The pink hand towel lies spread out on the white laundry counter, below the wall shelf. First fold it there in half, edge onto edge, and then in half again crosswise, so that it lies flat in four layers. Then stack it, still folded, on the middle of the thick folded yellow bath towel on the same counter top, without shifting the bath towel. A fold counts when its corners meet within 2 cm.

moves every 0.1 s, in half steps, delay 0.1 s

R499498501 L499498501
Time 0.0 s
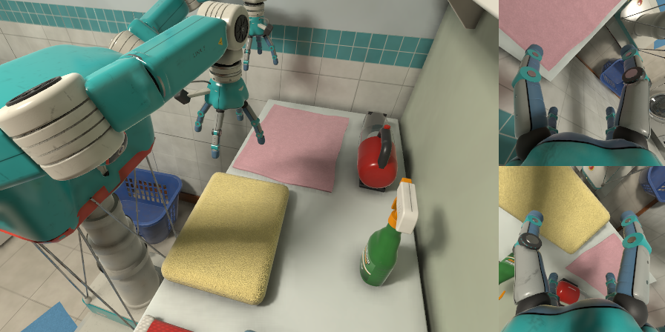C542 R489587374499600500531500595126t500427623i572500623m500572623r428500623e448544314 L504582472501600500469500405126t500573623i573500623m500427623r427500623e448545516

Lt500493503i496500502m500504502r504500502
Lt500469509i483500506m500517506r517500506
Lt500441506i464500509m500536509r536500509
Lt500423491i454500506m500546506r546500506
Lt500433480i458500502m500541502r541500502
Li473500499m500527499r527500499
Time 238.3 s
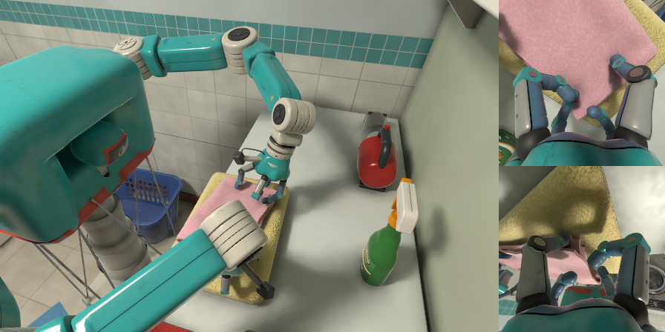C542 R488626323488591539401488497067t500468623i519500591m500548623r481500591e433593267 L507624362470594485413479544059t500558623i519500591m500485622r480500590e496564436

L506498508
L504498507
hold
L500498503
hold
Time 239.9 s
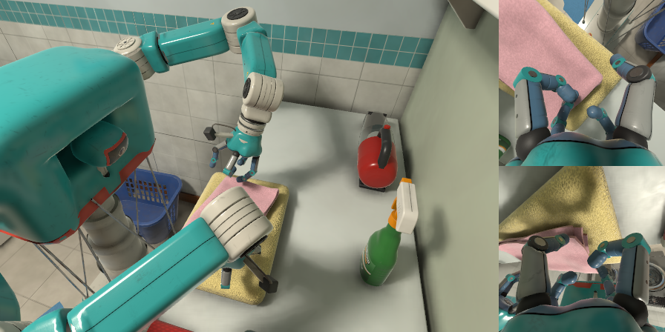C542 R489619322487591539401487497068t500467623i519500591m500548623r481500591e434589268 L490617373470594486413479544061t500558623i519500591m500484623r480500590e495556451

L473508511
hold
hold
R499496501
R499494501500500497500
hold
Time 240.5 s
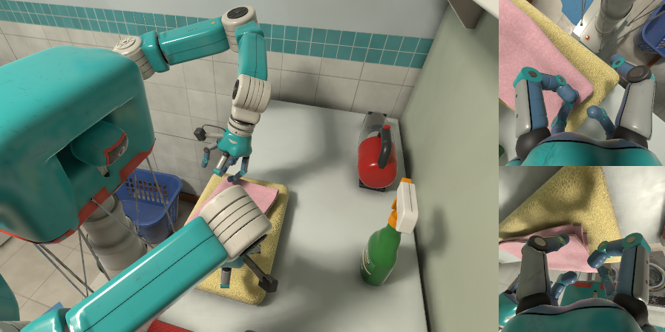C542 R489618322487591539401487497068t500467623i519500591m500548623r481500591e434589268 L486619375470594486413478544061t500558623i519500591m500484623r480500590e495556453

R499496499 L497496500499500499500
hold
hold
Rt500509500m500492500
Rt500513500m500491501
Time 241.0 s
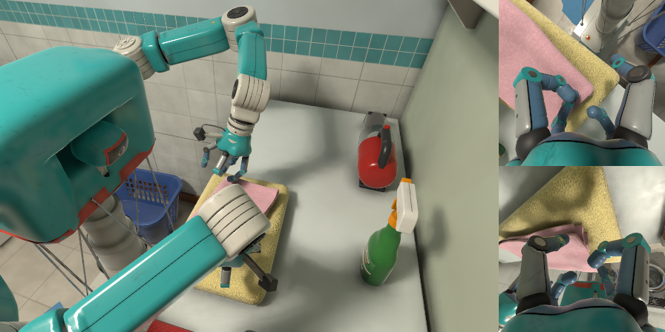C542 R489618322488591539401488497068t500467623i519500591m500548623r481500591e434589267 L486618375470594486413479544061t500558623i519500591m500484623r480500590e495556454

Rt500513500m500493502 L499498501
Rm500493502
Rm500492501
Rm500491500
Rm500490500
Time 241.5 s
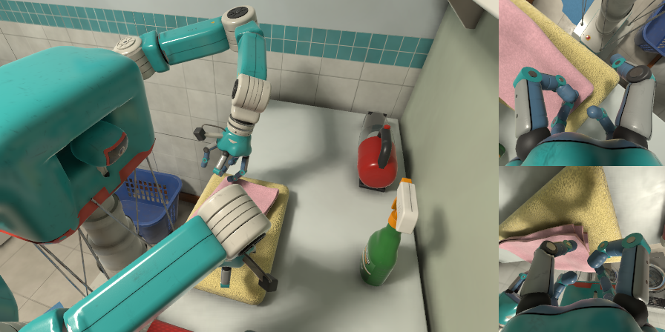C542 R489618322488591539401488497043t500481624i519500591m500538625r481500591e434589267 L486618375470594486413479544061t500558623i519500591m500484623r480500590e495556454

Rt500502498m500490500
Rt500503497m500490499
Rt500504497m500490499
Rt500503498m500490498
hold
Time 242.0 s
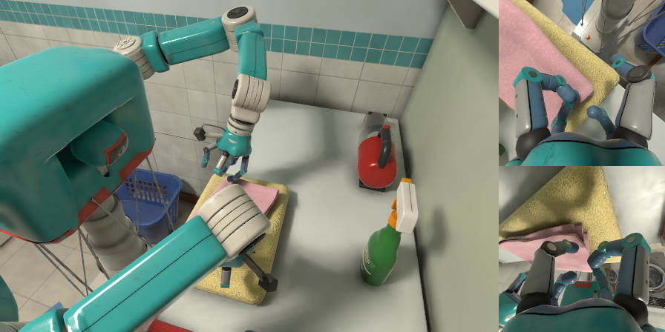C542 R489618322488591539401488497026t500484621i519500591m500524625r481500591e434589267 L486618375470594486413479544061t500558623i519500591m500484623r480500590e495556454

Rt500496500m500493499
Rm500494500
Rm500494500
Rm500495500
hold
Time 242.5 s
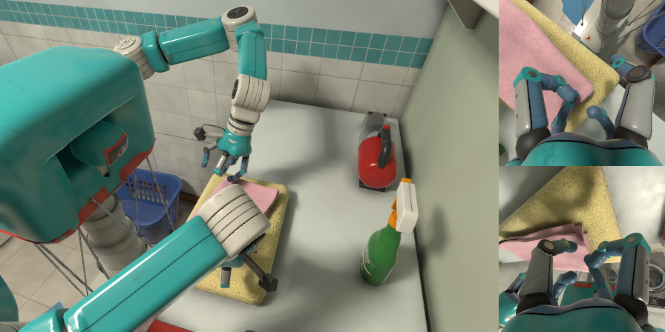C542 R489618322488591539401488497019t500482620i519500591m500514624r481500591e434589267 L486618375470594486413479544061t500558623i519500591m500484623r480500590e495556454

hold
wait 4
Lm500494499
Lm500493500
Lm500492500
Lm500490501
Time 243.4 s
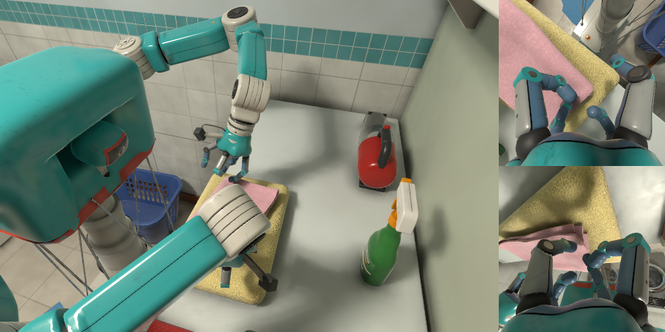C542 R489618322488591539401488497016t500481620i519500591m500511623r481500591e434589267 L486618375470594486413479544064t500558623i519500591m500480622r480500590e495556454

Lm500490501
Lm500490501
Lm500490501
Lm500490500
Lm500490500
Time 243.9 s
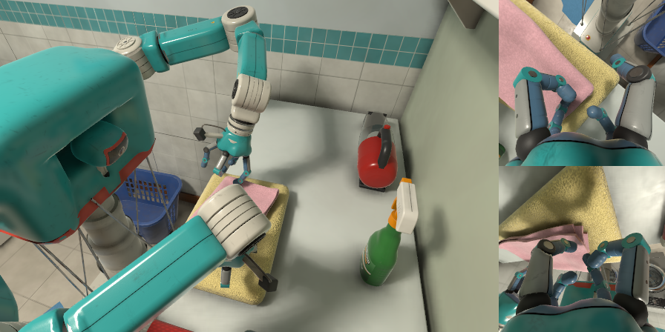C542 R489618322488591539401488497016t500481620i519500591m500511623r481500591e434589267 L486618375470594486413479544079t500558623i519500591m500466624r480500590e495556454

Lm500491499
hold
hold
R501498501497494500500 L513486504493494496500
R503500503497488500500 L526478508487486490500
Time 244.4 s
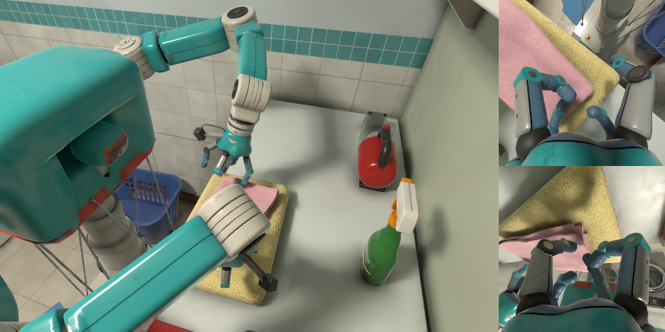C542 R489618322488591539401488497016t500481620i519500591m500511623r481500591e434589267 L486618375470594486413479544088t500558623i519500591m500456623r480500590e495556454

R506502505496486499500 L533478509484484488500
R506502503496486499500 L537480505483484489500
R506502503494486500500 L547490503484484493500
R507502504494486500500 L551502501486488498500
R507502504496486499500 L548508499487492502500
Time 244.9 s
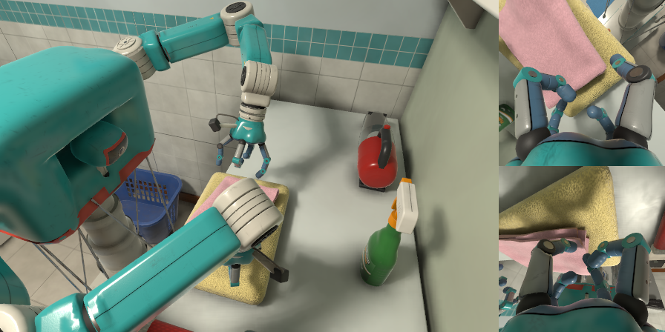C542 R491619322483593533402488483016t500481620i519500591m500511623r481500591e437587271 L498614376482593467406493532089t500558623i519500591m500455623r480500590e493555463

R504502501496486499500 L540508499490494502500
R501500501 L521504498
L506500500499498499500
hold
hold
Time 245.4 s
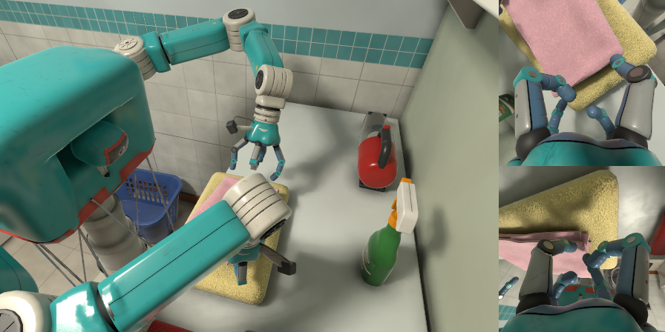C542 R492620323481594529404488476016t500481620i519500591m500511623r481500591e439586274 L505616375483591461404494529089t500558623i519500591m500455623r480500590e494559465

R499508499 L501510501
R498520496 L503524500
R497524494 L501530496e503508494
R497520497 L500526494
R499512501 L497514489
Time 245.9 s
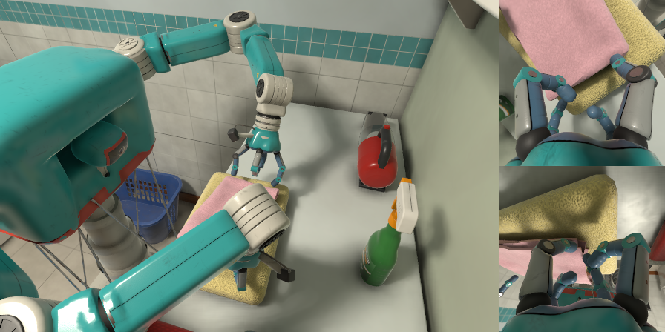C542 R492625322481594529404488476016t500481620i519500591m500511623r481500591e439588274 L506622374483591461404494529089t500558623i519500591m500455623r480500590e495561464

R499504504 L492508485
R500500506 L492502485
R500500506 L494500486
R499500504 L494502489
R497502503 L496506493
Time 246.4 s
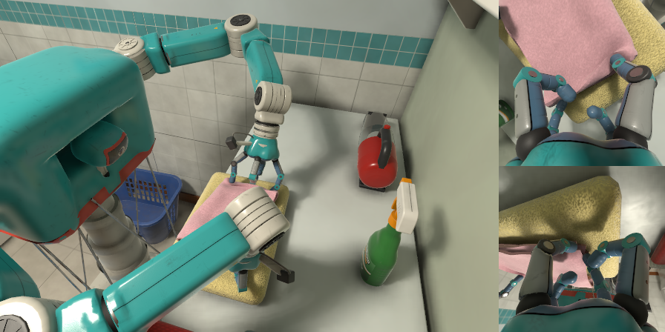C542 R492626323481594529404488476016t500482620i519500591m500511623r481500591e439590274 L504624371483591461404494529089t500558623i519500591m500455623r480500590e495562461

R499502501 L497508497
R499502501 L497508500
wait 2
L499500499
hold
Rt500508500
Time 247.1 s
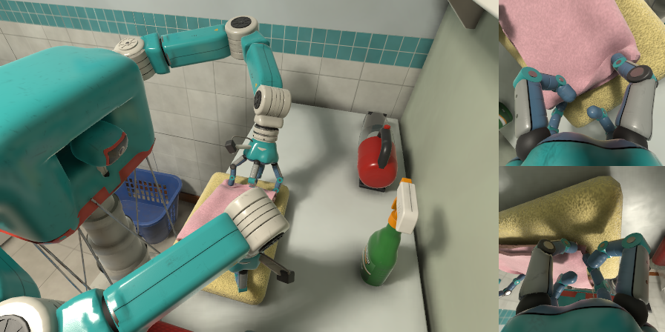C542 R492627323481594529404488476015t500482620i519500591m500510623r481500591e439590274 L504626370482591461404494529090t500559623i519500591m500455623r480500590e496563460

Rt500509502
Rt500510501
Rt500508500
hold
hold
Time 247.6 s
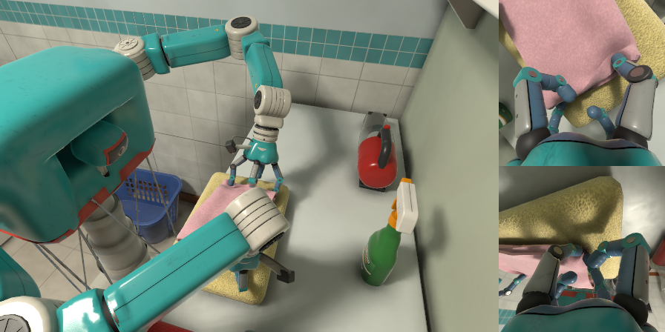C542 R492627323482594529404488476005t500492621i519500591m500511624r481500591e439590274 L504626370482591461404494529090t500559623i519500591m500455623r480500590e496563460

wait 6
Rt500502499
hold
hold
R497496500
R496492499
R496490499
R496490499
R497492500
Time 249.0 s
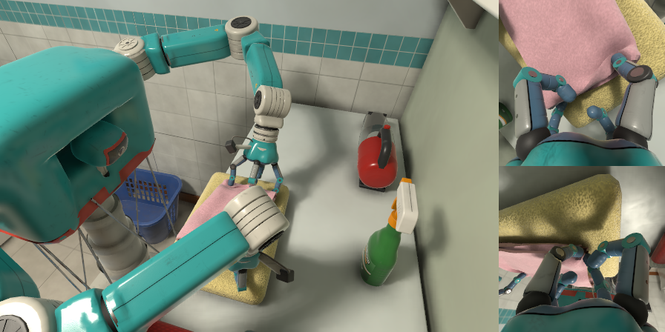C542 R492626323481594529404488476004t500494621i519500591m500511624r481500591e439590274 L504626370482591461405494529090t500559623i519500591m500455623r480500590e496563460

hold
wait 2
Rm500506500
hold
Rm500506500
Rm500506499
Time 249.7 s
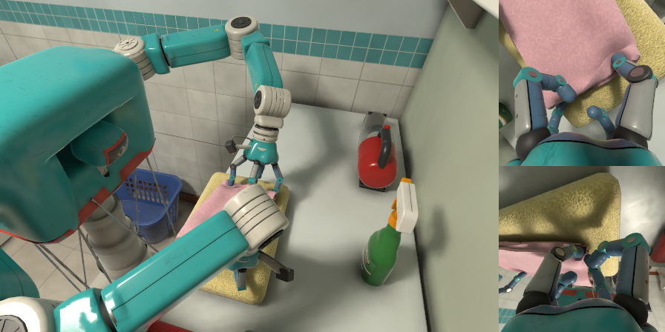C542 R492625323481594529404488476006t500495621i519500591m500515624r481500591e439589274 L504626370482591461405494529090t500559623i519500591m500455623r480500590e496563460

Rm500506499
Rm500506500
hold
hold
hold
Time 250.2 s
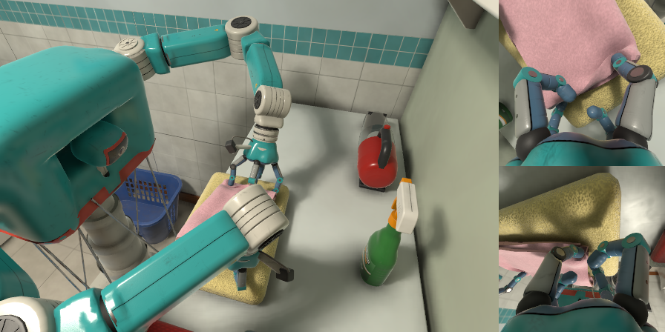C542 R492625323481594529404488476013t500495620i519500591m500522623r481500591e439589274 L504626370482591461405494529090t500559623i519500591m500455623r480500590e496563460

R497488500
R497476500
R499466501
R500466500
R500478500
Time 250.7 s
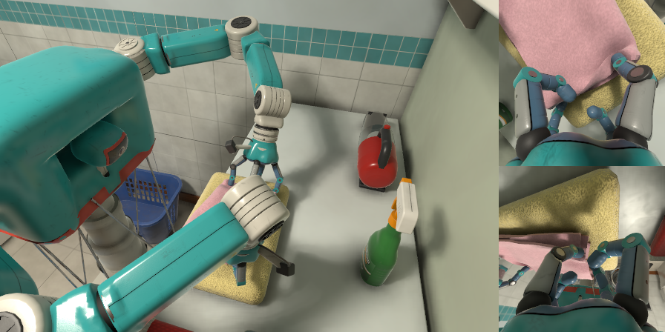C542 R492621323481594529404488476014t500495620i519500591m500523623r481500591e439587274 L504626370482591461405494529090t500559623i519500591m500455623r480500590e496563460

hold
hold
hold
R499504499
R500510497
R503514497
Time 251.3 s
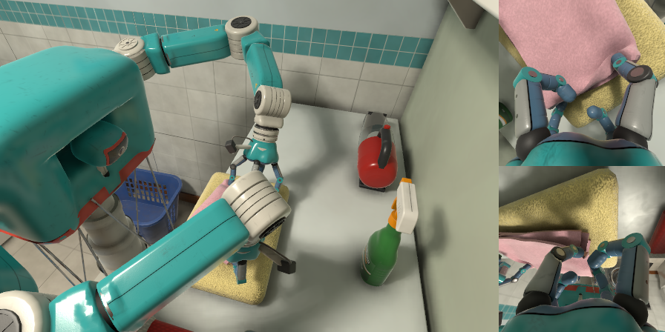C542 R492620323481594529404488476014t500495620i519500591m500523623r481500591e439586274 L504626370482591461404494529091t500559623i519500591m500455623r480500590e496563460

R504514496
R505512494
R508508494
R510506495
R513502495
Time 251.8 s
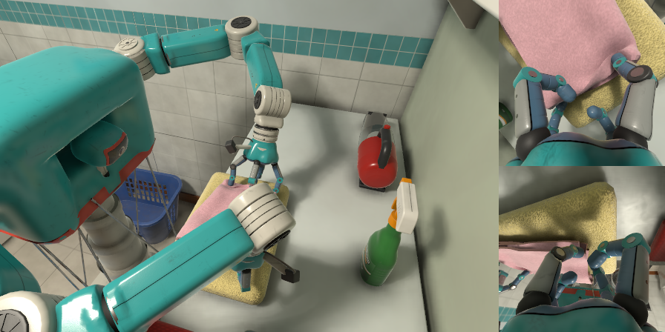C542 R494623321481594529404488476014t500495620i519500591m500523623r481500591e440588275 L504626370482591461404494529091t500559623i519500591m500455623r480500590e496563460

R515498495
R511496497
R504496498
hold
L497498500500500500500
hold
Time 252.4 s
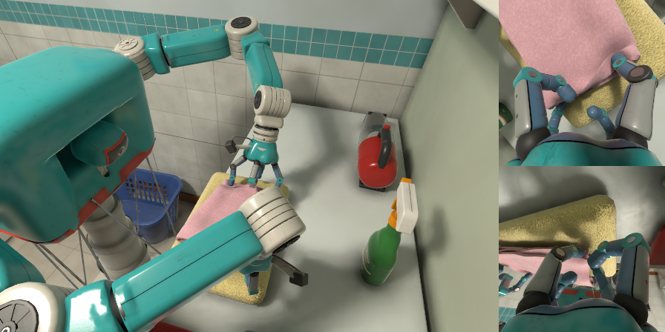C542 R497624320481594529404488476014t500495620i519500591m500523623r481500591e441587277 L504626370482591461404494529091t500559623i519500591m500455623r480500590e496563460

L500498500
hold
hold
R500488497
R500478494
R493472493 L497498500
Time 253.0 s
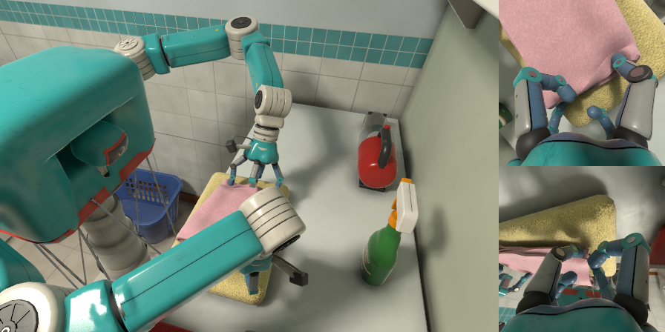C542 R497623320481594529404488476014t500495620i519500591m500523623r481500591e441587277 L504626370482590462405493529091t500559623i519500591m500455623r480500590e496563460

R486468492e491480483
R478468491e489470476
R476470494
R483482498
hold
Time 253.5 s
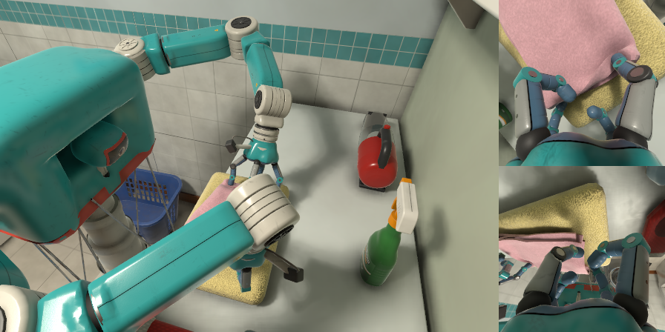C542 R493616318481594529404488476014t500495620i519500591m500523623r481500591e439581272 L504626370482590462405493529090t500559623i519500591m500455623r480500590e496563460

hold
hold
R489498503503514503500
R478498506503528506500
R473498505503534506500
R473496508504534504500
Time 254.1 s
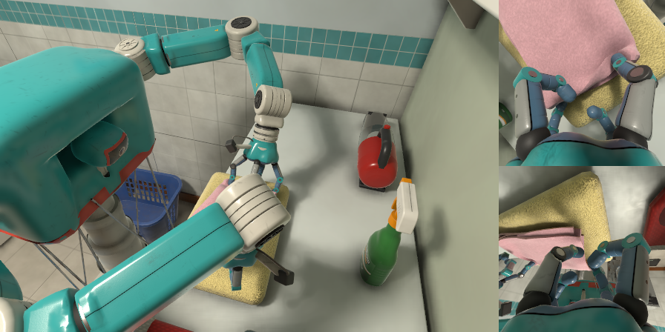C542 R491615318482593531402487483014t500495620i519500591m500523623r481500591e437583270 L504626370482590461405493529090t500559623i519500591m500455623r480500590e496563460

R475496506506534505500
R475496506504534507500
R475498506504534507500
R473498508503532506500
R473498508503532506500
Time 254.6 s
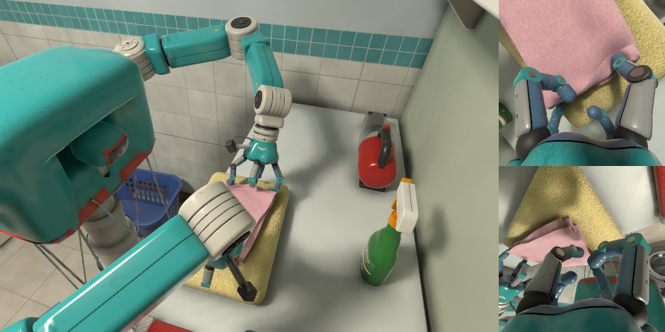C542 R484615320489591540403481515014t500495620i519500591m500523623r481500591e430586262 L504626370482590462405493529090t500559623i519500591m500455623r480500590e496563460

R475496506506534505500e470502474
R475496506506534505500
R472498507503532506500
R473498508503532506500
R475496506506534505500
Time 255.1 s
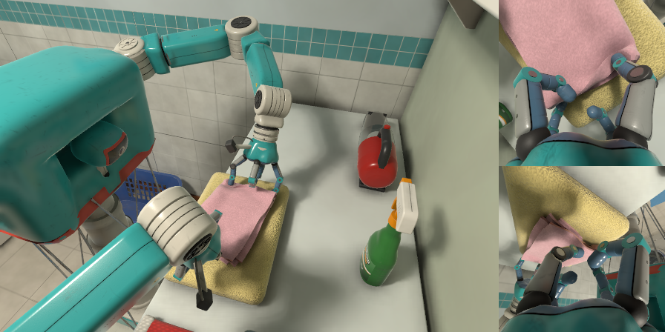C542 R477615322498589545415475546014t500495620i519500591m500523623r481500591e422587256 L504626370482590462405493529090t500559623i519500591m500455623r480500590e496563460

R475498506506534505500
R473496508503532506500
R473496508503532506500
R473496508504532507500
R475498506504534507500
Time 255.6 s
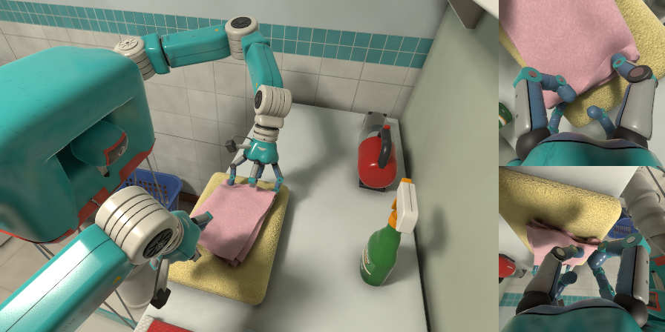C542 R471614324509587548435469569014t500495620i519500591m500523623r481500591e415587251 L504626370482590462405493529090t500559623i519500591m500455623r480500590e496563460

R478498506504532504500
R485496505503518503500
hold
hold
R499498501500500500500
